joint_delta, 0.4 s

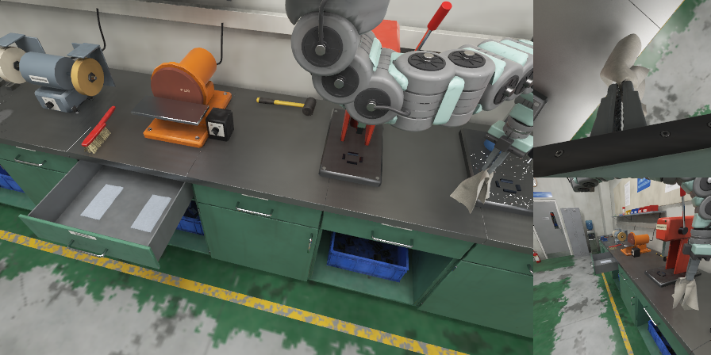R joints 4 31 -25 -5 2 -23 -5, 634 339 1149, 0 0 -100, 79 -62 0, 6. Torso joints 601. Base. Camera 151 -532 1876, -18 65 -74, 96 27 0

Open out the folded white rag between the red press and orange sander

R615498472492498513205499 B500500500
